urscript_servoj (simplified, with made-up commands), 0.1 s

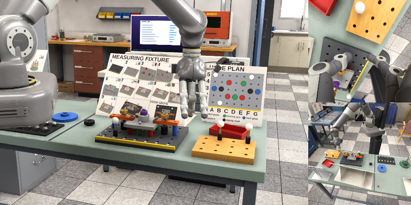R joints -44 42 -31 98 11 56 87, 590 197 118, -1 -2 -100, -19 -98 2, 37, tips 0 -31 175, 30 125 157, 0 29 178, -30 123 158. Torso joints 863. Base. Camera 237 -870 440, 20 94 -26, 98 -21 1
servoj([-0.7684, 0.7302, -0.5424, 1.7127, 0.1925, 0.9849, 1.5223])
rq_move(193)
set_thumb([0.000, -0.031, 0.175])
set_index([0.030, 0.125, 0.157])
set_middle([0.000, 0.029, 0.178])
set_ring([-0.030, 0.123, 0.158])
set_torso([0.863])
set_base([0.000, 0.000, 0.0000])

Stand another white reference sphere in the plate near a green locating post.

servoj([-0.6725, 0.8307, -0.5573, 1.5279, 0.2005, 1.0916, 1.5460])
set_thumb([0.000, -0.030, 0.175])
set_index([0.030, 0.124, 0.157])
set_middle([0.000, 0.030, 0.178])
set_ring([-0.030, 0.125, 0.157])
set_base([0.000, 0.000, -0.0001])
